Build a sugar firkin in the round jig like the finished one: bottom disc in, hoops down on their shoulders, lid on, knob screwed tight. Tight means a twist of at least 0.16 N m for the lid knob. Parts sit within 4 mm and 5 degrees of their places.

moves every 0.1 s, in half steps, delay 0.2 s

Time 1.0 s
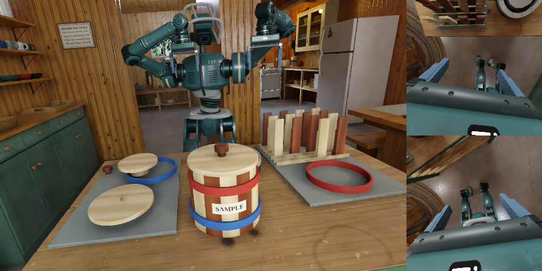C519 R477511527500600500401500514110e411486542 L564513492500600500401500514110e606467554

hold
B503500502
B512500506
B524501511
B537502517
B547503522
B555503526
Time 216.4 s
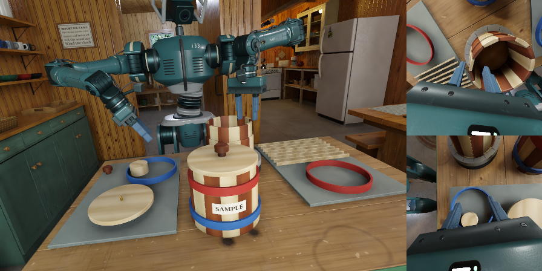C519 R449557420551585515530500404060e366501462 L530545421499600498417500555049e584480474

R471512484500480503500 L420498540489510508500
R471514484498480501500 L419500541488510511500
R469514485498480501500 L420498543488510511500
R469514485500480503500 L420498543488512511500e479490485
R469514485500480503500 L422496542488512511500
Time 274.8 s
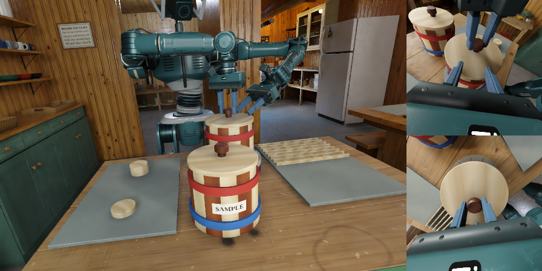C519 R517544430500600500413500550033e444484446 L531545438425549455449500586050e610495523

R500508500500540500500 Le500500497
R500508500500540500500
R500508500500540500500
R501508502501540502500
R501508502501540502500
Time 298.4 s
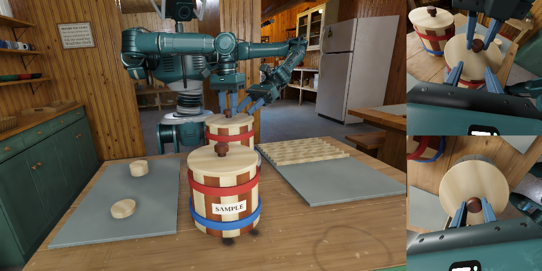C519 R517545430500600500434500575033e444483446 L531545438425549455449500586050e610495523

R502504499501586502500
R502504499500586500500
R502504499500584500500
R500504497500584500500
R500504497500586500500
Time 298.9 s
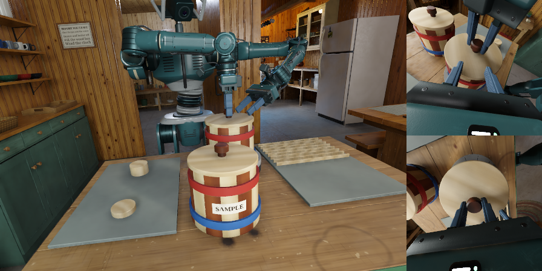C519 R517545430500600500507500600033e445481447 L531545438425549455449500586050e610495523

R500504497500586500500
R502504499500584500500
R502504499500584500500
R502504499501586502500
R500504497501586502500
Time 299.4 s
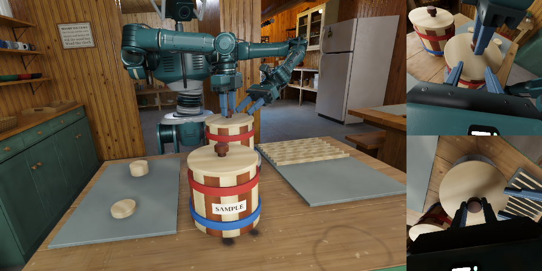C519 R518545430501600500575499566033e445480447 L531545438425549455449500586050e610495523

R500504497500586500500
R500504497500584500500
R500504497500584500500
R502504499500586500500
R502504499500586500500
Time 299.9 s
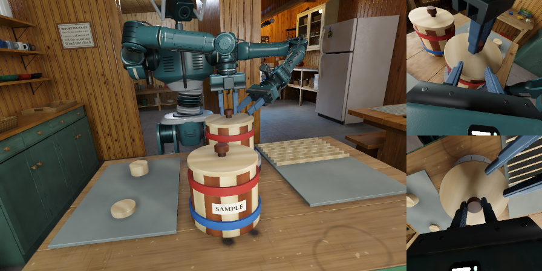C519 R518545430501600500599500486033e446477448 L531545438425549455449500586050e610495523

R502504499500584500500
R499504498500584500500
R499504498501586502500
R499504498501584502500
R499504498500580500500
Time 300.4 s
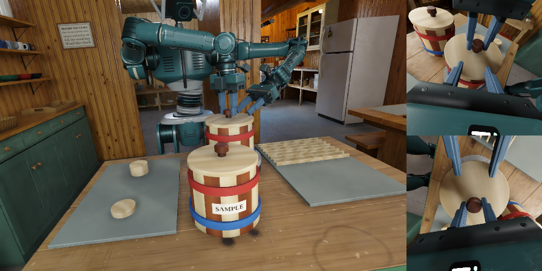C519 R518545430500600500560500420033e446474449 L531545438425549455449500586050e610495523

R499504498500564500500
R499504498501544502500
R499504498501524502500
hold
hold
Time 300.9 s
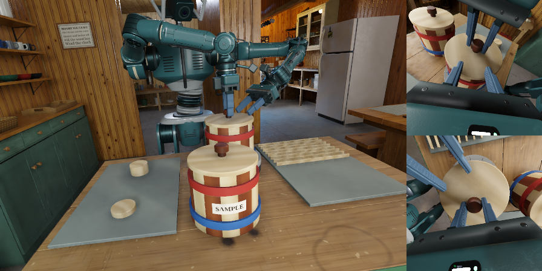C519 R518545430500600500514500401033e447472450 L531545438425549455449500586050e610495523

R500502497
R500500497500500500514
R500500497500500500511
hold
hold
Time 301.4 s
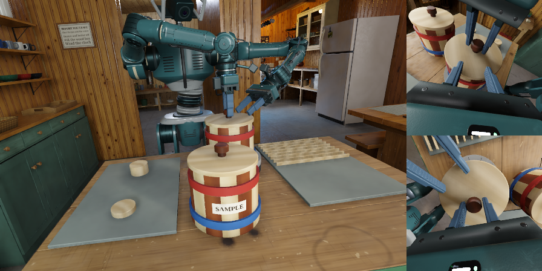C519 R518545430500600500513500401041e447472450 L531545438425549455449500586050e610495523

hold
R500500500
R500500500500496500500
R500500500500480500500
R500500500500458500500
R500502500500428500500
R502502499500406500500
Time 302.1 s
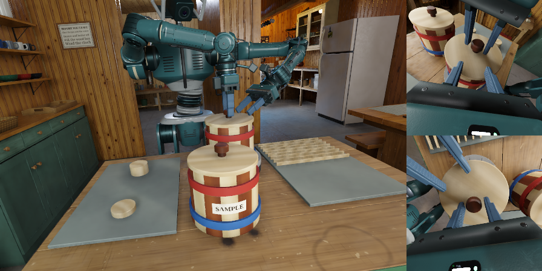C519 R518545430500600500523500403044e447473449 L531545438425549455449500586050e610495523

R502502499500396500500
R500500497500392500500
R500500497500390500500
R502500499500392500500
R500500500500392500500
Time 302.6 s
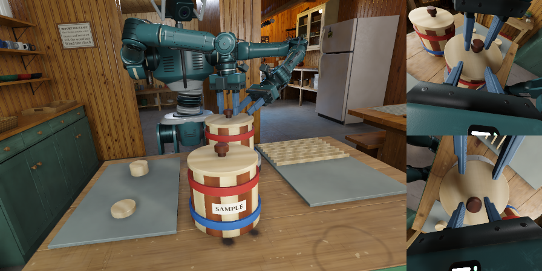C519 R518545430500600500586500448044e446476448 L531545438425549455449500586050e610495523

R500500500500390500500
R502502499500390500500
R502502499500390500500
R500502500500392500500
R500500500500392500500
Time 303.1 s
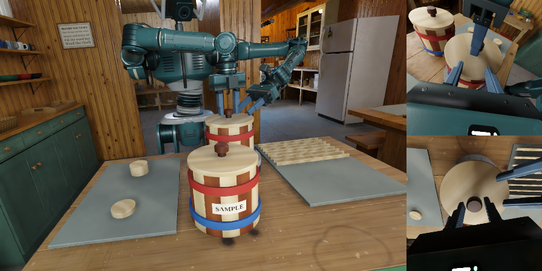C519 R518545430500600500589500545044e445479447 L531545438425549455449500586050e610495523

R500500500500390500500
R502502499500390500500
R502502499502392499500
R500500497502392499500
R499500498500390500500
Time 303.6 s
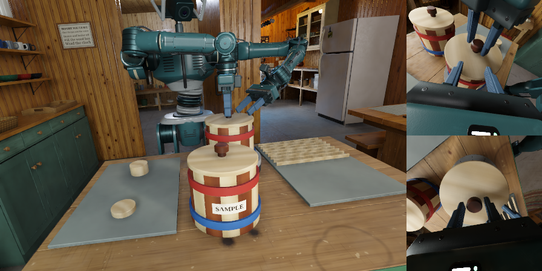C519 R517545430500600500509500600044e445482447 L531545438425549455449500586050e610495523

R500500500500390500500
R502502499500392500500
R500500497500392500500
R500500497500390500500
R499500498500390500500
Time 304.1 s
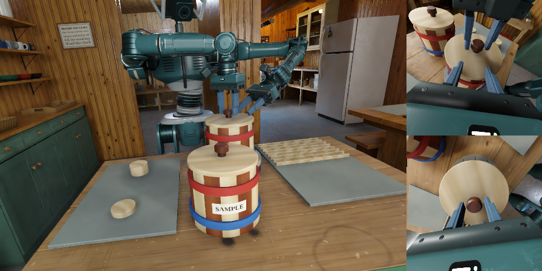C519 R517545430500600500421500561044e444485446 L531545438425549455449500586050e610495523

R499502498500392500500
R500502500500392500500
R500502500500392500500
R502500499500398500500
R502500499500416500500
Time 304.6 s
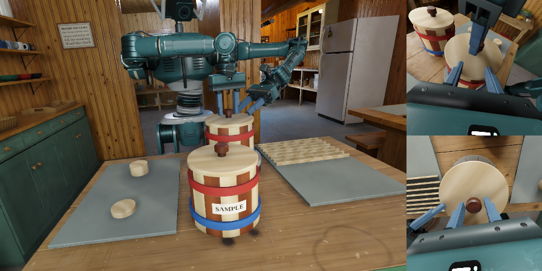C519 R517545430500600500410500457044e444487446 L531545438425549455449500586050e610495523

R502500499500440500500
R500502500500470500500
hold
hold
R502500499501500502496
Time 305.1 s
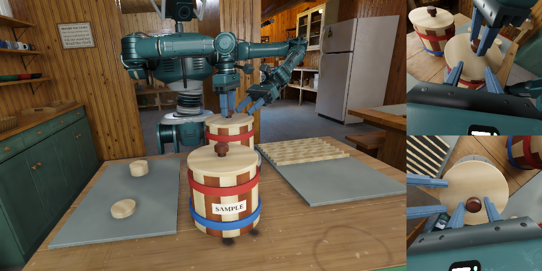C519 R517545430500600500446500416044e444487446 L531545438425549455449500586050e610495523

hold
hold
R499500498500500500496
hold
R502500499500500500496
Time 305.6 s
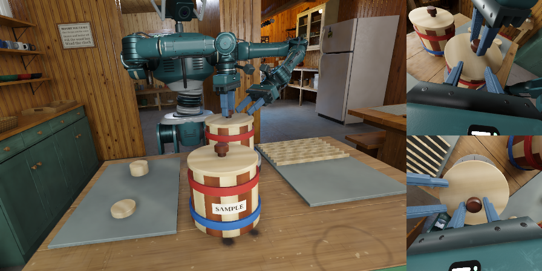C519 R517545430500600500447500415036e444487446 L531545438425549455449500586050e610495523

hold
R500502497500500500496
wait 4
R499504498
R499506498500502500500
R499506498500514500500
R502506499500528500500
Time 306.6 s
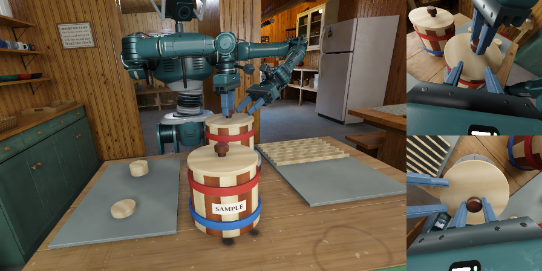C519 R517545430500600500447500415033e444487446 L531545438425549455449500586050e610495523

R500506497500546500500
R499506498500560500500
R499506498500568500500
R500506497500570500500
R500506497501570502500
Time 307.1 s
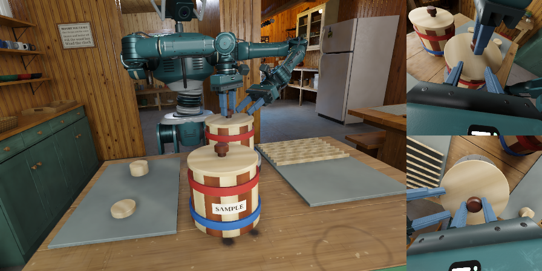C519 R517545430500600500423500436033e444487446 L531545438425549455449500586050e610495523

R500506497501572502500e504490502
R500506497500572500500
R500506497498572501500
R500506497500570500500
R500506497500570500500
